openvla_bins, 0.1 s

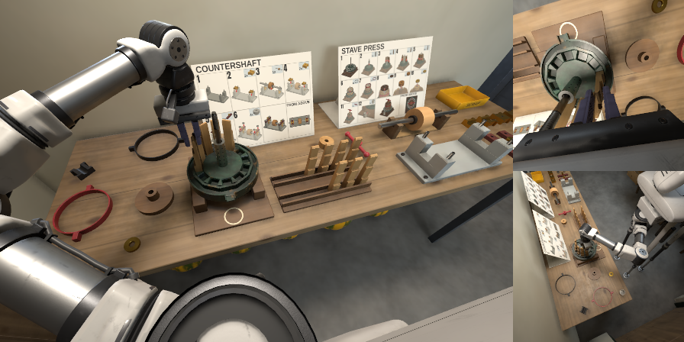R -163 -79 557, 0 65 76, -96 20 -17, 18. Base. Camera 1417, 0 -65 -76

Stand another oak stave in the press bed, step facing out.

128 126 126 128 128 128 41 128 128 128
